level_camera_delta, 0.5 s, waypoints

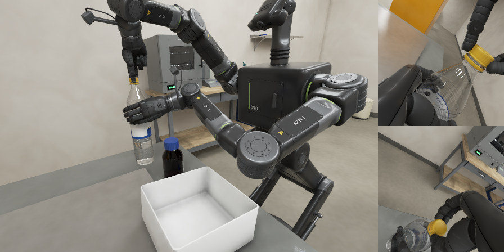R -195 54 646, 0 100 0, -23 0 97, 22, tips 15 29 124, 23 67 125, 7 66 124, -10 43 56, -22 42 51. L -211 167 656, -79 31 53, 56 1 83, 59, tips 15 -9 125, 21 -84 127, 4 -82 126, -13 -85 121, -28 -87 109. Camera 384, -2 35 94, 100 5 0

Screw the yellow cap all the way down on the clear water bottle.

R500500500500499500502t500499500i500502500m500502500r500499500l501500500 L499500500501501500485t498466495i500507500m500517496r501510499l501504501
